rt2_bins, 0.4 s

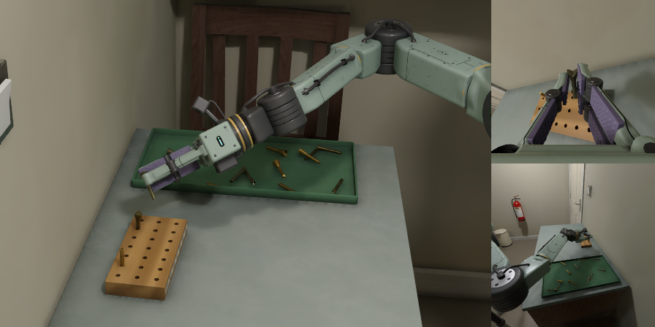R 842 109 107, 84 42 -35, 18 -81 -56, 11. Base. Camera 635 1270 790, 4 -87 -49, -100 -7 4

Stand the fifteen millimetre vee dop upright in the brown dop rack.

0 134 131 123 85 93 150 243 128 128 128
